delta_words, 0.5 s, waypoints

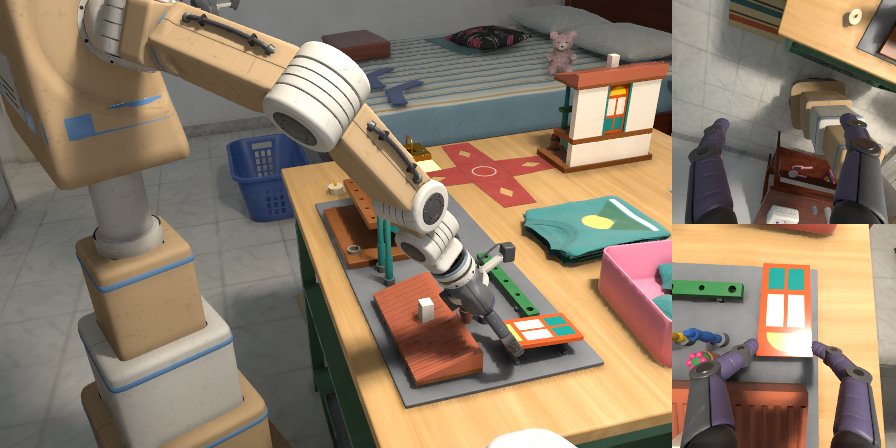R 216 621 770, 52 85 11, 22 0 -98, 57, tips 0 -36 145, 0 37 146. L -320 348 1511, 0 100 0, 56 0 -83, 126, tips 0 75 146, 0 -74 147. Base. Camera 1457, -3 47 88, 100 7 0

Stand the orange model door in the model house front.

R left 3 up 142 away 32 tipaway 4 cw 6 close 15t500531491i500455483 L right 0 tipaway 0 B500500500
